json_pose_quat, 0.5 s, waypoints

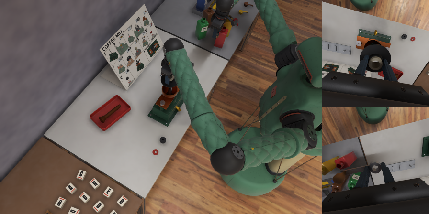R 509 -303 241, 0 0 -100, 38 93 0, 33. L 721 80 283, 0 0 -100, 38 93 0, 39. Camera 691 897 1384, 4 -51 -86, -99 -15 4
{"right": {"position": [0.509, -0.303, 0.241], "rotation": [0.000, -0.191, -0.982, -0.001], "gripper": 0.033}, "left": {"position": [0.721, 0.080, 0.283], "rotation": [0.000, 0.192, 0.981, 0.002], "gripper": 0.039}}

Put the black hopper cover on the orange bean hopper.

{"right": {"position": [0.509, -0.303, 0.242], "rotation": [0.001, -0.191, -0.982, 0.001], "gripper": 0.000}, "left": {"position": [0.716, 0.066, 0.254], "rotation": [0.000, 0.193, 0.981, 0.000], "gripper": 0.032}}
